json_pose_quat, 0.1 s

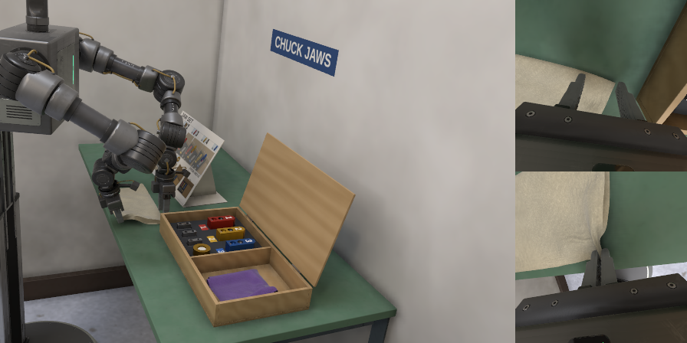R 307 5 20, 22 29 -93, 33 -92 -21, 3. L 453 50 40, 1 0 -100, 34 -94 1, 50. Base. Camera 547 -1685 880, 12 93 -35, 99 -8 12
{"right": {"position": [0.307, 0.005, 0.020], "rotation": [0.128, -0.970, -0.155, -0.134], "gripper": 0.003}, "left": {"position": [0.453, 0.050, 0.040], "rotation": [0.002, 0.985, 0.174, 0.004], "gripper": 0.050}, "base": [0.000, 0.000, 0.000]}

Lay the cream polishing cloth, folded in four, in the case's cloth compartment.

{"right": {"gripper": 0.000}, "left": {"position": [0.453, 0.046, 0.035], "rotation": [0.003, 0.985, 0.174, 0.005]}}
